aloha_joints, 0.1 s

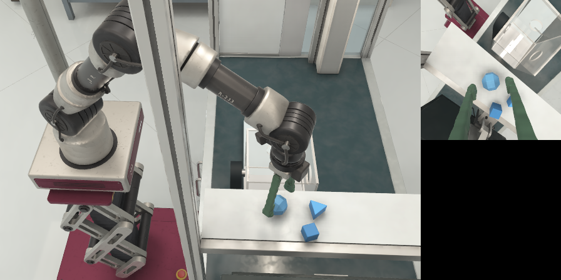R joints 27 33 7 84 -4 62 19, 572 -218 379, 0 0 -100, 62 78 0, 70. Torso joints 330. Camera 464 -700 1232, -6 61 -79, 100 5 -3
[0.472, 0.579, 0.127, 1.460, -0.075, 1.088, 0.336, 0.73, 0.330]

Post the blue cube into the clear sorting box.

[0.463, 0.581, 0.109, 1.365, -0.062, 1.181, 0.381, 0.73, 0.330]
